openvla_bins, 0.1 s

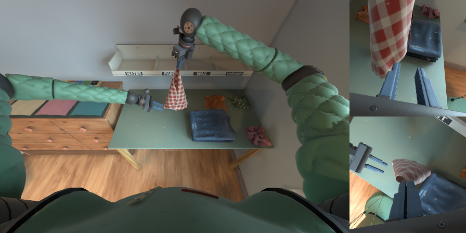R 23 -275 637, -20 43 88, 69 -57 44, 1. L -99 -66 828, 86 26 43, 7 79 -60, 26. Base. Head 0 52. Camera 1621, 0 -61 -79

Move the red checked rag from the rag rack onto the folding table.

128 128 128 128 128 128 1 129 130 126 128 124 123 59 128 128 128 128 128
